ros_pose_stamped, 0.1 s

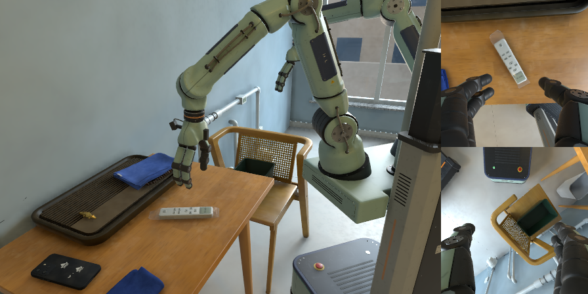R 522 100 1027, 0 0 -100, 0 100 0, 152, tips 0 -92 177, 15 90 178, -15 90 178. L 85 700 909, 4 6 -100, 72 -70 -2, 92, tips 0 60 177, 15 -54 178, -15 -54 178. Camera -782 872 1384, 87 -26 -41, -30 -95 -4
right_pose: {position: {x: 0.5223, y: 0.0998, z: 1.0266}, orientation: {x: 0.000, y: 1.000, z: 0.000, w: 0.000}}
right_gripper: {position: 0.1523}
right_thumb: {thumb_x: 0.0000, thumb_y: -0.0917, thumb_z: 0.1767}
right_index: {index_x: 0.0152, index_y: 0.0901, index_z: 0.1782}
right_middle: {middle_x: -0.0152, middle_y: 0.0901, middle_z: 0.1782}
left_pose: {position: {x: 0.0850, y: 0.6997, z: 0.9085}, orientation: {x: -0.921, y: -0.388, z: -0.032, w: 0.022}}
left_gripper: {position: 0.0923}
left_thumb: {thumb_x: 0.0000, thumb_y: 0.0605, thumb_z: 0.1771}
left_index: {index_x: 0.0152, index_y: -0.0543, index_z: 0.1783}
left_middle: {middle_x: -0.0152, middle_y: -0.0543, middle_z: 0.1783}

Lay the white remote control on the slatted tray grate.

right_pose: {position: {x: 0.5224, y: 0.0998, z: 1.0266}, orientation: {x: 0.000, y: 1.000, z: 0.000, w: 0.000}}
left_pose: {position: {x: 0.0886, y: 0.7028, z: 0.8853}, orientation: {x: -0.887, y: -0.459, z: -0.039, w: 0.026}}
left_gripper: {position: 0.0861}
left_thumb: {thumb_x: 0.0000, thumb_y: 0.0565, thumb_z: 0.1771}
left_index: {index_x: 0.0152, index_y: -0.0543, index_z: 0.1773}
left_middle: {middle_x: -0.0152, middle_y: -0.0543, middle_z: 0.1773}
